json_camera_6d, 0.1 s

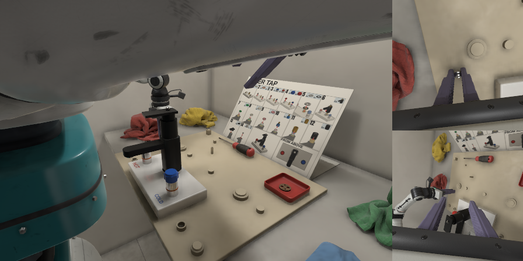R 115 -139 491, -36 44 82, 39 87 -30, 56. L -129 57 836, 2 93 37, 53 30 -79, 17. Base. Camera 382, -2 -93 -36
{"right": {"position": [0.115, -0.139, 0.491], "rotation": [0.848, -0.212, 0.486, 0.389, 0.871, -0.301], "gripper": 0.056}, "left": {"position": [-0.129, 0.057, 0.836], "rotation": [0.847, -0.210, 0.488, 0.531, 0.301, -0.792], "gripper": 0.017}, "base": [0.000, 0.000, 0.000]}

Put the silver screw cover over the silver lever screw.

{"right": {"position": [0.115, -0.139, 0.491], "rotation": [0.847, -0.211, 0.487, 0.389, 0.871, -0.299], "gripper": 0.056}, "left": {"position": [-0.129, 0.054, 0.835], "rotation": [0.847, -0.210, 0.488, 0.531, 0.301, -0.792], "gripper": 0.000}, "base": [0.000, 0.000, 0.000]}
